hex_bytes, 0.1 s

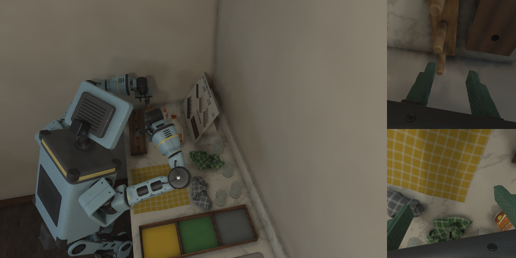R -176 1129 986, 0 100 0, -66 0 75, 110. L -319 1254 1508, -7 92 39, -99 -2 -13, 42. Base. Camera 1396, 1 71 70, 100 -1 0

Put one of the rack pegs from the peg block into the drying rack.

8008008008008008000007A47AB8897FE7CF7B79E3800800800
